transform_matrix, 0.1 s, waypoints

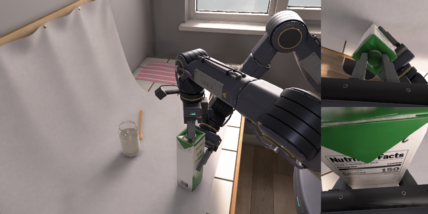R 521 41 106, 31 79 -53, 93 -37 1, 67. L 519 37 241, 0 0 -100, 28 -96 0, 26. Camera 393 630 769, 28 -76 -58, -95 -31 -5
right matrix: 0.189 0.930 0.314 0.521 0.498 -0.367 0.786 0.041 0.846 0.008 -0.533 0.106; gripper: 0.067
left matrix: 0.959 0.284 0.003 0.519 0.284 -0.959 0.004 0.037 0.004 -0.003 -1.000 0.241; gripper: 0.026

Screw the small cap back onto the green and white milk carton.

right matrix: 0.195 0.930 0.311 0.521 0.501 -0.367 0.784 0.042 0.843 0.003 -0.537 0.106; gripper: 0.090
left matrix: 0.959 0.283 0.001 0.519 0.283 -0.959 0.002 0.037 0.001 -0.002 -1.000 0.240; gripper: 0.044
